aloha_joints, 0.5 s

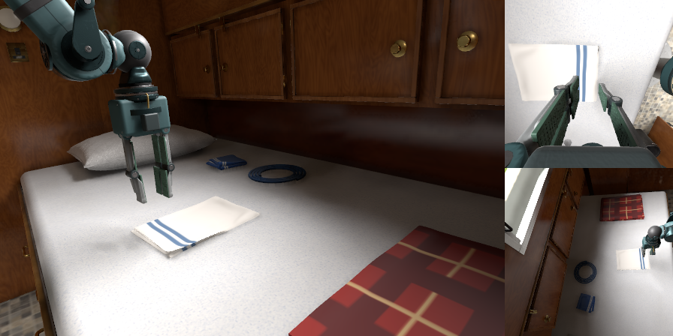R joints -4 15 147 0 90 88, 572 38 771, -1 0 -100, -99 -10 1, 45. Torso joints 12. Camera 342 -669 1015, 57 77 -29, 79 -61 -7
[-0.069, 0.254, 2.568, 0.001, 1.578, 1.535, 0.27, 0.012]

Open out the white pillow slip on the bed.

[-0.067, 0.421, 2.794, 0.000, 1.577, 1.550, 0.27, 0.012]
